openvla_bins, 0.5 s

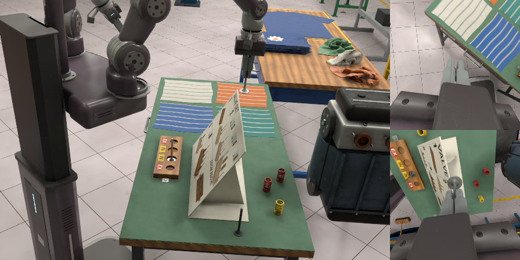R 174 -191 1415, -5 86 51, 100 7 -1, 6. L -319 -436 1842, 43 62 66, 47 48 -75, 6. Base. Camera 1732, 6 -86 -51

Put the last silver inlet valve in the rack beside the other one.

52 137 146 128 128 128 11 128 128 128 128 128 128 9 128 128 128
